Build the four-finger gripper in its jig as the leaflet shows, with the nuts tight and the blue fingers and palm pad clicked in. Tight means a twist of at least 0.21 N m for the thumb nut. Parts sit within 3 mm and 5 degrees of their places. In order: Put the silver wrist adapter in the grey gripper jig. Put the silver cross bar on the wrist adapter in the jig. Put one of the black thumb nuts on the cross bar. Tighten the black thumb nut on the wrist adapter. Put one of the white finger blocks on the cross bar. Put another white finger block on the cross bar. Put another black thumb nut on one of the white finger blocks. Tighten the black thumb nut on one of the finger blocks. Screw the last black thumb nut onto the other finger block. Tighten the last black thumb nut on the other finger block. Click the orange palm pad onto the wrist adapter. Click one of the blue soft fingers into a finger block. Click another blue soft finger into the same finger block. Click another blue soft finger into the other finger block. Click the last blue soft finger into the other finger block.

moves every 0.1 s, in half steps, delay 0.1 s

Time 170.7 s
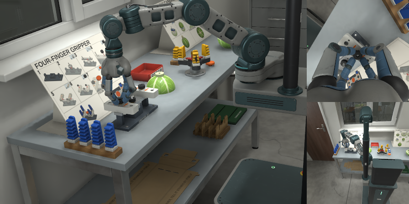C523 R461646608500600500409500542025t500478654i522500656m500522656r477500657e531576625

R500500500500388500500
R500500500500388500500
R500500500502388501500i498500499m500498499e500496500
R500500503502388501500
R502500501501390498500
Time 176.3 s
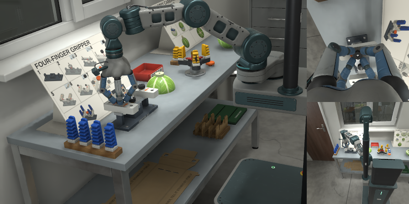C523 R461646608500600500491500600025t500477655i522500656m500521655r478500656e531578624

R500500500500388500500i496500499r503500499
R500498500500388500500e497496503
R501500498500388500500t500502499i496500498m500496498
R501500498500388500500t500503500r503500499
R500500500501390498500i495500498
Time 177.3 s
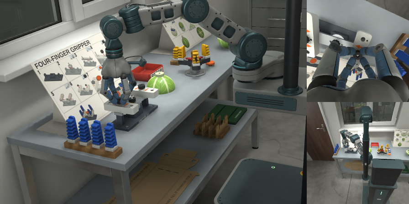C523 R461646608500600500423500436024t500478655i521500656m500521655r479500656e530574626

R502500501500390500500t500502499m500494498
R500500500502390501500r505500498
R499500502502388501500e497498503
R499500502500388500500i494500497
R499500502500390500500t500502498i493500497m500494497
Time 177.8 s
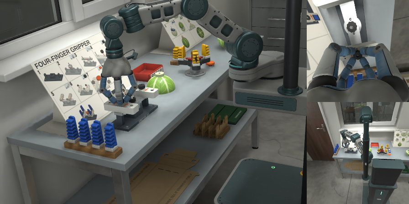C523 R461646607500600500516500401024t500478655i521500656m500520655r479500656e530572628

R499500502500390500500
R500500500500388500500
R500500500500388500500t500503499m500494497r505500497e499496504
R500500500502396501500t500498501m500496499r505500498
R500500500502434501500t500508497i479500489m500481491r520500490
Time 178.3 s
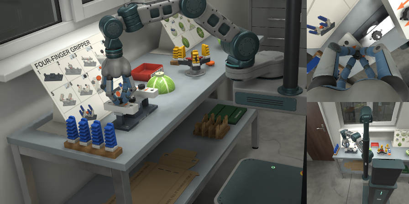C523 R461646608500600500589499454024t500477654i521500656m500520655r479500655e528571631

Rt500519490i466500477m500468479r533500478
Rt500522487i462500472m500464474r537500473
Rr537500474
Rt500518490i465500476m500468478r534500477
Rt500513494i472500483m500475485r527500484
Rt500512494i473500484m500476485r526500485
Rt500515492i469500480m500472482r529500481
R500500500500506500500t500519489i464500474m500467476r535500475
R500500500500546500500t500520489i463500473m500465475r537500474
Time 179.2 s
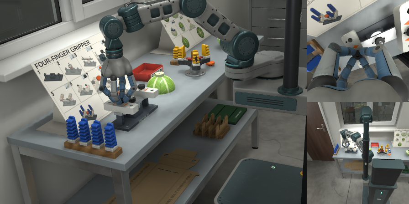C523 R461646608500600500598500481021t500479654i520500656m500519655r480500655e528570631

R500500500500588500500t500518490i465500476m500468478r534500477
R501500498499608502500t500514493i471500482m500474484r528500483
R500500500500612500500t500516491i468500478m500470480r531500479
R500500500500614500500t500519490i464500475m500467477r535500476e503510487
R500500500500614500500t500520488i463500473m500465475r536500474
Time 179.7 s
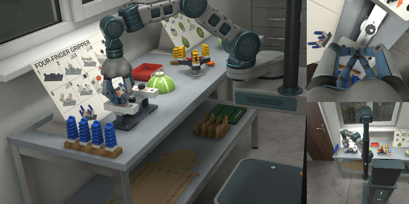C523 R461646608500600500560500420021t500479654i520500655m500519655r480500655e529571630

R500498500500612500500
R500500500500612500500
R500500500500612500500
R500498500500612500500e502512489
R500500500498612499500
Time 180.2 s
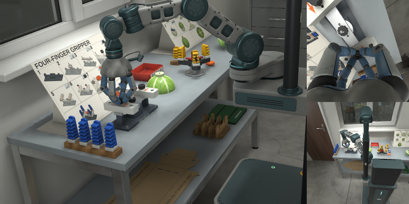C523 R461646608500600500460500408020t500479653i520500655m500518655r481500655e530573628

R500500500500612500500
R500500503500612500500
R500500503500612500500
R500500503500612500500e504510493
R502500501500614500500
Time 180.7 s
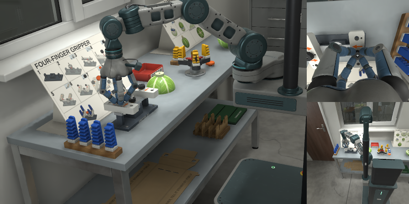C523 R460646608500600500401500488020t500479653i520500655m500518655r481500655e530575626

R502498501500614500500
R502498501498612499500
R502498501499612502500
R500498500499612502500e504508495
R500498500500612500500
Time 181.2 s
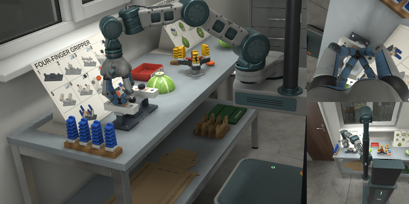C523 R461647608501600500432500573020t500479653i520500655m500518654r481500655e531577625

R500498500500612500500
R502498501499606502500
R502498501499600502500
R500498500500588500500e501510496
R500498500500576500500
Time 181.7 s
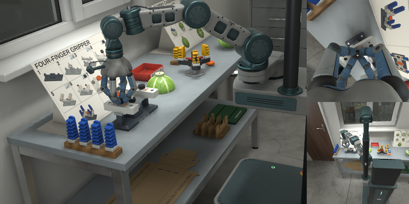C523 R461647608500600500534500594020t500479653i520500655m500518654r481500655e531578624

R502498501500560500500
R502498501500544500500
R500498500500524500500
R500498500499508502500t500518490i466500476m500468477r534500477
Rt500513494i472499483m500475484r527499484
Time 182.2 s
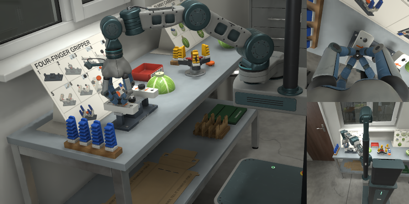C523 R461647608500600500575499566020t500479653i520500655m500518655r481500655e531580623

Rt500512494i474499484m500476485r526499485
R500498500500502500500
R500498500500514500500
R500498500500522500500t500510496i479500489m500481490r520500489
R500498500500518500500t500503499i493500497m500493497r507500497
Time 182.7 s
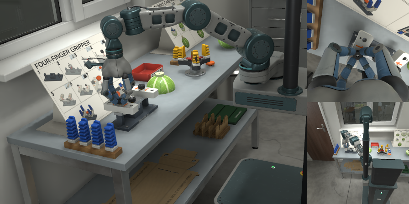C523 R461647608500600500576500565021t500478654i520500656m500519655r480500655e532580623

R500498500500500500500t500500499i499500500m500499500r501500500
R500500500500458500500t500501500i499500500m500499500r501500500
R500500500500416500500i499500499m500499499r501500499
R500500500500398500500e502498501
R498500499500394500500i498500499m500498499
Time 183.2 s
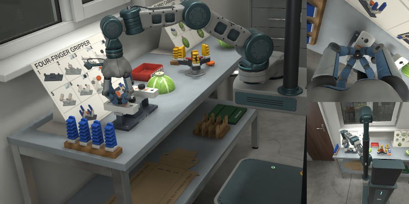C523 R461646608500600500568500573024t500477655i522500657m500520656r479500656e531579624

R500500497500394500500t500501499i497500499m500497499r502500499
R500500500500394500500r503500499
R501500498500394500500t500501498i496500498m500496498
R501500498500402500500t500497502i496500499m500498500r502500500e500498500
R500500500500438500500t500506499i483500492m500485493r515500493
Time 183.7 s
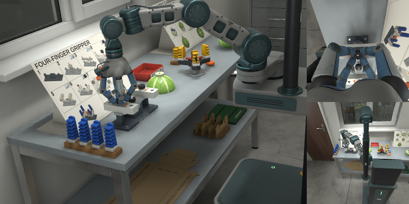C523 R461646608500600500468500595024t500478654i522500656m500521656r479500656e531577624

R500500500500476500500t500516493i470500482m500471483r529500483
Rt500523486i461500471m500463473r538500472
Ri462500472
Rt500516491i468500479m500470480r531500479
Rt500512494i473500483m500475484r526500484
hold
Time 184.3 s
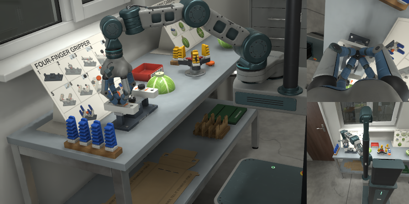C523 R461646608500600500443500582021t500479654i520500656m500519655r480500655e531577624

hold
R500500500500524500500
R499500502500546500500
R499500502500556500500t500514493i471500482m500473483r528500482
R499500502500554500500t500517491i467500478m500469479r532500478
R500500500500534500500t500520489i464500474m500466476r536500475
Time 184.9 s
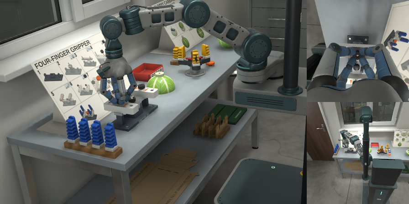C523 R461646608500600500472500596021t500479654i520500656m500519655r480500655e531578624

Rt500521488i462500472m500464474r537500473
Rt500518490i465500475m500467477r534500476
Rt500513493i472500482m500474483r527500482
Rt500512494i473500484m500475485r526500484
hold
Ri473500483
hold
R500502500
hold
Rt500514493i471500482m500473483r529500482
Rt500517491i467500478m500469479r532500478
R500502500500512500500t500521488i462500472m500464474r537500473
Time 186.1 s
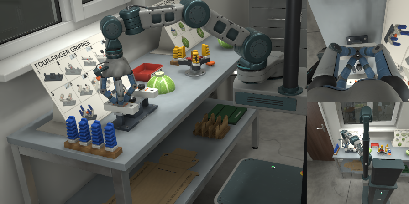C523 R461646608500600500482500598021t500479654i520500656m500519655r480500655e531578624

R500502500500534500500
R500500500500552500500t500520488
R500500500500558500500
R500500500499544502500
R499500502499522502500
